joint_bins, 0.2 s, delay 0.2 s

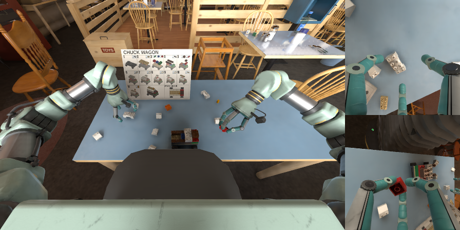R joints 59 59 -56 106 -103 113 127, 379 -236 834, -33 52 -79, 53 79 30, 27, tips 0 -24 147, 13 7 144, -22 13 147. L joints 65 44 -62 98 -152 128 173, 509 265 784, 0 0 -100, -99 16 0, 92, tips 0 54 146, 46 -27 147, -47 -27 147. Torso joints 249. Base. Head 0 52. Camera 101 -1 1277, 62 0 -79, 0 -100 0

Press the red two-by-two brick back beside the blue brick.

120 125 123 98 141 139 94 21 128 128 128 128 128 128 128 128 128 128 128 128 128 128 128 128 166 128 128 128 128 128 128 128 128 128 128 128 128 128 128 128
